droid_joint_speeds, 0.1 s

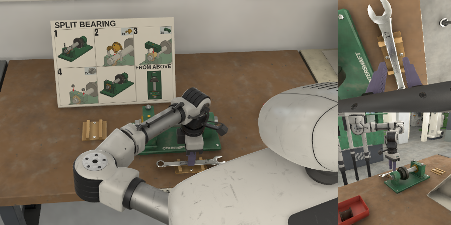R joints -49 92 94 117 -90 -85 39, 671 -73 928, 0 0 -100, -96 30 0, 32. Torso joints 689. Camera -80 343 1908, 67 -30 -68, -39 -92 3

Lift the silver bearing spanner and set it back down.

[-0.07, 0.11, -0.23, 0.05, -0.20, -0.15, 0.02, 0.66, 0.000]
